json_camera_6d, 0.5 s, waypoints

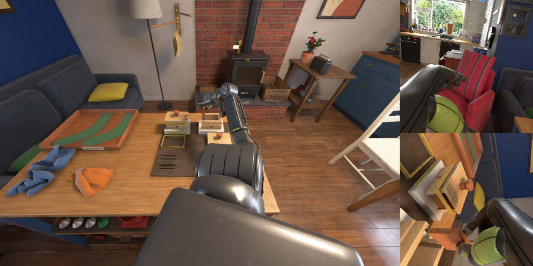R 22 -143 834, -1 20 98, -100 -8 0, 0, tips 15 35 124, 16 55 125, 7 45 62, -10 43 56, -22 41 51. L -515 321 104, -54 -2 84, 84 1 54, 96, tips 15 12 123, 21 -106 124, 4 -106 125, -13 -107 122, -28 -104 102. Base. Head -71 43. Camera 643, 0 -73 -69
{"right": {"position": [0.022, -0.143, 0.834], "rotation": [-0.075, 0.977, -0.198, -0.997, -0.076, 0.003], "gripper": 0.000, "thumb": [0.015, 0.035, 0.124], "index": [0.016, 0.055, 0.125], "middle": [0.007, 0.045, 0.062], "ring": [-0.010, 0.043, 0.056], "little": [-0.022, 0.041, 0.051]}, "left": {"position": [-0.515, 0.321, 0.104], "rotation": [0.017, -1.000, -0.014, 0.841, 0.006, 0.541], "gripper": 0.096, "thumb": [0.015, 0.012, 0.123], "index": [0.021, -0.106, 0.124], "middle": [0.004, -0.106, 0.125], "ring": [-0.013, -0.107, 0.122], "little": [-0.028, -0.104, 0.102]}, "base": [0.000, 0.000, 0.000], "head": [-1.245, 0.753]}

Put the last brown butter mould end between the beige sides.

{"right": {"position": [0.022, -0.137, 0.839], "rotation": [-0.070, 0.979, -0.190, -0.998, -0.069, 0.009], "gripper": 0.000, "thumb": [0.016, 0.047, 0.120], "index": [0.018, 0.044, 0.121], "middle": [0.007, 0.045, 0.063], "ring": [-0.010, 0.043, 0.056], "little": [-0.021, 0.041, 0.051]}, "left": {"position": [-0.515, 0.321, 0.104], "rotation": [0.017, -1.000, -0.016, 0.841, 0.006, 0.541], "gripper": 0.096, "thumb": [0.015, 0.012, 0.123], "index": [0.021, -0.106, 0.124], "middle": [0.004, -0.106, 0.125], "ring": [-0.013, -0.107, 0.122], "little": [-0.028, -0.104, 0.102]}, "base": [0.000, 0.000, 0.000], "head": [-1.245, 0.753]}
